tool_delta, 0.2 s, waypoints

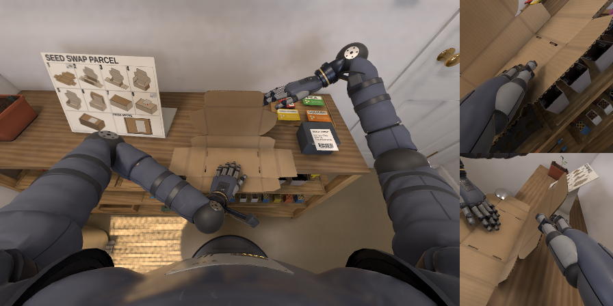R 198 395 427, -16 97 -18, -99 -15 9, 29, tips 55 104 74, 27 146 92, 4 150 106, -17 144 98, -40 123 85. L 1 574 215, 4 99 15, -25 16 -96, 30, tips 55 -104 74, 27 -144 97, 4 -154 101, -17 -144 98, -40 -123 85. Base. Head 0 56. Camera 1367, 0 83 56, 100 0 0

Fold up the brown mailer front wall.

R513488509503495495499t500500500i501498502m500503496l500500500 L500504507494500501485t500500500i500500500m502516515r499501501l500500500 B500500500
